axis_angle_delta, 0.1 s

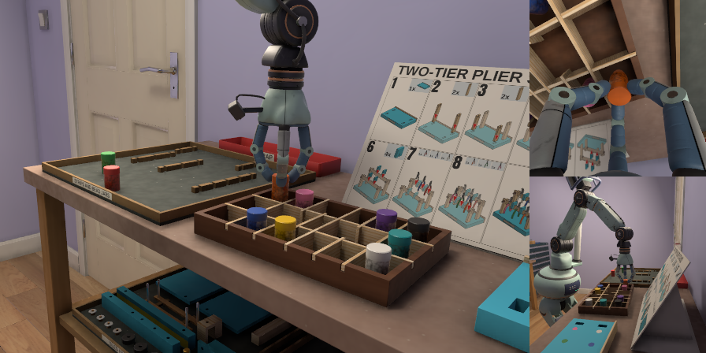R 499 -43 71, 0 0 -100, 50 87 0, 24, tips 0 -18 146, 18 11 146, -17 10 146. Base. Camera 84 -712 280, 48 84 -26, 87 -49 4

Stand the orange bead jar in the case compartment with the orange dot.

position: 0.1 -0.1 -0.8; rotation: -0.03 -0.99 -0.15 0.1; gripper: 0.9; thumb: 0.0 1.0 -0.4; index: -1.3 -0.7 -0.6; middle: 1.3 -0.6 -0.6
